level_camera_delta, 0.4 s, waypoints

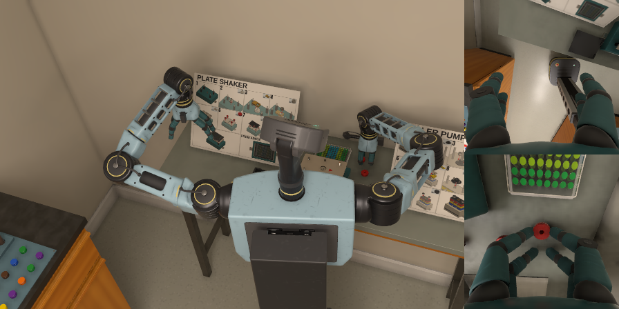R 301 1621 1355, 0 100 0, 31 0 95, 21, tips 19 -18 131, 19 19 131, -19 14 129, -19 -13 129. L -293 1293 1254, 0 100 0, 99 0 -12, 112, tips 19 66 131, 19 -66 131, -19 -66 131, -19 66 131. Base. Camera 1638, -9 75 66, 99 12 0

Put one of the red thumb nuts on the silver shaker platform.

R500492500500500500485t500504499i500493498m500499500r500501500 L500500500 B500500500
